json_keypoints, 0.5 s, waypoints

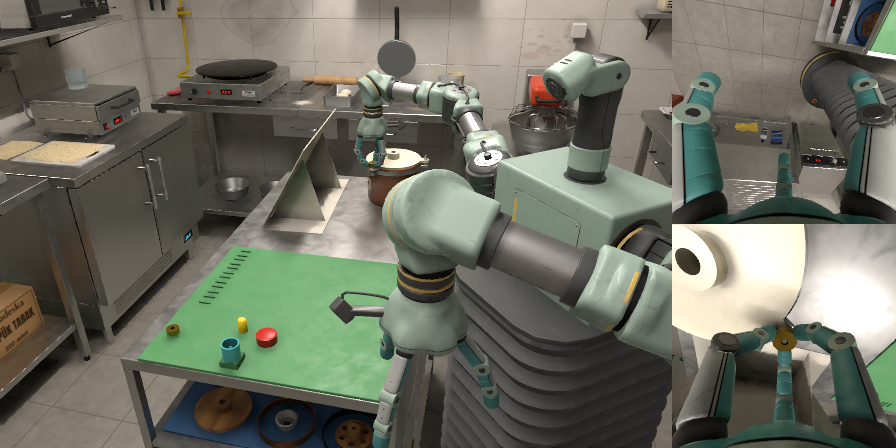R 43 -795 160, 0 0 -100, 75 66 0, 22, tips 0 -18 146, 17 10 146, -15 10 146. L 490 235 303, 0 0 -100, 0 -100 0, 142, tips 0 82 147, 71 -41 147, -71 -41 147. Base. Camera 753 643 779, -33 -82 -46, -92 39 -3
{"right": {"points": [42.7, -794.6, 279.9, 27.1, -808.5, 160.0, 58.3, -781.1, 159.9], "thumb": [0.0, -18.3, 146.4], "index": [17.2, 9.6, 145.8], "middle": [-15.4, 9.8, 146.2]}, "left": {"points": [490.1, 235.1, 423.0, 490.1, 154.0, 303.0, 490.2, 316.1, 303.0], "thumb": [0.0, 82.0, 146.6], "index": [71.1, -41.1, 146.5], "middle": [-71.1, -41.1, 146.5]}, "base": [0.0, 0.0, 0.000]}

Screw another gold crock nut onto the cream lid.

{"right": {"points": [42.6, -794.8, 281.3, 30.2, -800.3, 161.3, 54.3, -789.3, 161.2], "thumb": [0.0, 9.9, 129.7], "index": [-14.9, -9.1, 121.4], "middle": [16.0, -10.4, 120.7]}, "left": {"points": [490.0, 235.7, 423.0, 489.9, 154.4, 303.1, 490.0, 316.5, 302.8]}, "base": [-0.1, 0.0, 0.000]}
